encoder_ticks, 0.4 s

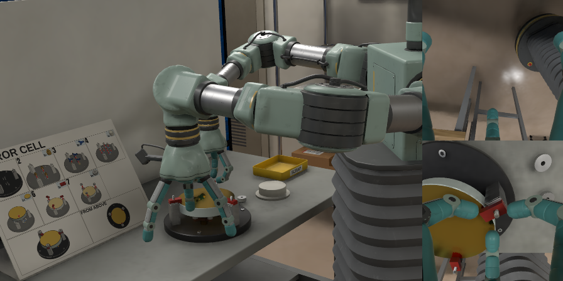R joints 102 47 -116 103 -111 85 12, 491 -269 91, 0 0 -100, -95 -30 0, 37, tips 0 -26 132, 23 13 133, -23 13 132. L joints 103 46 -97 90 -118 113 -83, 535 284 213, 0 0 -100, 0 -100 0, 142, tips 0 82 147, 71 -41 147, -71 -41 147. Torso joints 430. Base. Camera 491 1294 647, 0 -96 -27, -100 2 -6
3204,2584,733,3225,789,3013,2183,37,0,-26,132,23,13,133,-23,13,132,3225,2567,943,3075,709,3332,1107,142,0,82,147,71,-41,147,-71,-41,147,430,0,0,2048

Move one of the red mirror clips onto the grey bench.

3184,2584,732,3223,778,2996,2193,38,0,-27,132,23,13,132,-23,13,132,3225,2567,943,3075,709,3332,1107,142,0,82,147,71,-41,147,-71,-41,147,430,0,0,2048
